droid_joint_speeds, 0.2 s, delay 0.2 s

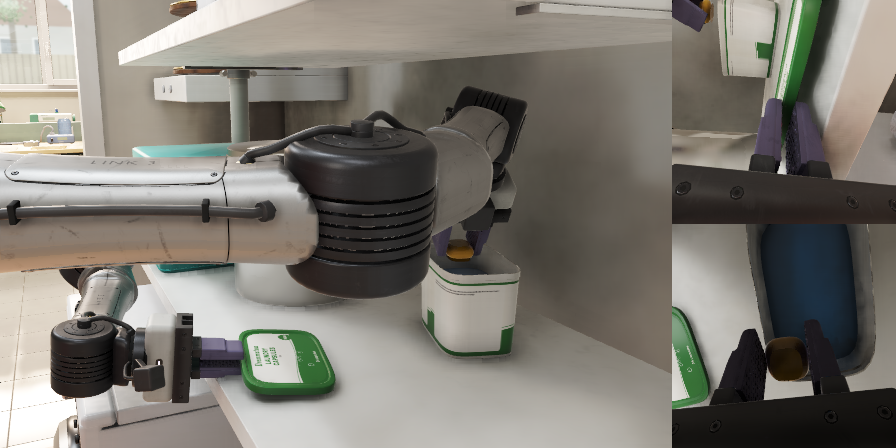R joints 88 33 -80 68 -80 72 -30, 690 -180 151, 21 45 -87, 89 -45 -1, 35. L joints 58 14 -105 120 -32 -90 2, 418 -77 17, 93 -35 -10, -10 4 -99, 9. Torso joints 361. Base. Camera 129 -756 340, 53 82 -21, 84 -55 0

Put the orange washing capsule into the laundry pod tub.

[0.01, -0.37, 0.05, -0.63, 0.05, 0.02, -0.29, 0.69, 0.00, 0.00, 0.00, 0.00, 0.00, 0.00, 0.00, 1.00, 0.000, 0.000, 0.000, 0.00]
